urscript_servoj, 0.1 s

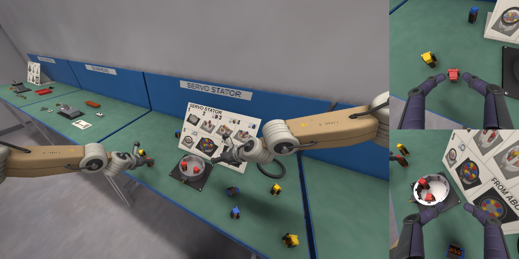R joints 104 27 -124 108 -31 -26 -138, 506 -119 151, 57 33 -76, 50 -86 0, 37, tips 0 -27 146, 0 27 147. L joints 86 36 -119 91 -21 -33 -148, 568 243 71, 68 -12 -72, -18 -98 0, 33, tips 0 25 146, 0 -24 147. Torso joints 548. Base. Head -1 37. Camera 106 -1 612, 80 -2 -60, -2 -100 0
servoj([1.8167, 0.4686, -2.1627, 1.8797, -0.5366, -0.4604, -2.4156]) # right
rq_move(180) # right
set_thumb([0.000, -0.027, 0.146]) # right
set_index([0.000, 0.027, 0.147]) # right
servoj([1.4969, 0.6365, -2.0840, 1.5952, -0.3731, -0.5789, -2.5848]) # left
rq_move(189) # left
set_thumb([0.000, 0.025, 0.146]) # left
set_index([0.000, -0.024, 0.147]) # left
set_torso([0.548])
set_base([0.000, 0.000, 0.0000])
set_head([-0.0226, 0.6402])

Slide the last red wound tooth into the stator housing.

rq_move(178) # right
servoj([1.4594, 0.6063, -2.0931, 1.5256, -0.3265, -0.5579, -2.6095]) # left
set_base([0.000, 0.000, 0.0002])
